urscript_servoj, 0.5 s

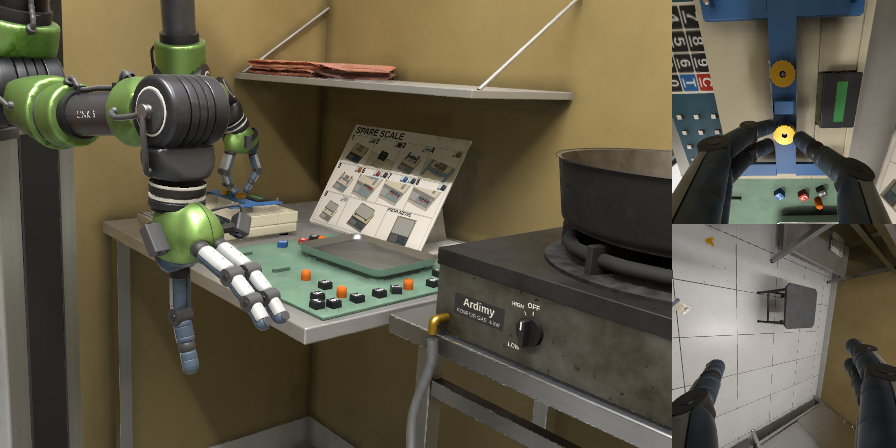R joints 35 -22 118 0 -100 0, 335 -398 148, 48 -34 -81, 66 -47 59, 126, tips 0 -75 146, 12 74 147, -12 74 147. L joints 94 6 85 33 -70 120, 107 681 113, -1 -2 -100, 78 63 -2, 19, tips 0 19 145, 12 -17 146, -12 -17 146. Torso joints 843. Base. Camera 498 -1076 423, -8 97 -21, 99 9 5
servoj([0.6077, -0.3884, 2.0582, 0.0021, -1.7429, 0.0073]) # right
rq_move(0) # right
set_thumb([0.000, -0.075, 0.146]) # right
set_index([0.012, 0.074, 0.147]) # right
set_middle([-0.012, 0.074, 0.147]) # right
servoj([1.6349, 0.1079, 1.4884, 0.5831, -1.2281, 2.0899]) # left
rq_move(217) # left
set_thumb([0.000, 0.019, 0.145]) # left
set_index([0.012, -0.017, 0.146]) # left
set_middle([-0.012, -0.017, 0.146]) # left
set_torso([0.843])
set_base([0.000, 0.000, 0.0000])

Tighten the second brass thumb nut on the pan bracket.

servoj([0.6067, -0.3888, 2.0585, 0.0020, -1.7424, 0.0079]) # right
servoj([1.5751, 0.0430, 1.5498, 0.3312, -0.9653, 2.6078]) # left
rq_move(233) # left
set_thumb([0.000, 0.013, 0.144]) # left
set_index([0.012, -0.014, 0.145]) # left
set_middle([-0.012, -0.014, 0.146]) # left
set_base([0.000, 0.000, -0.0001])
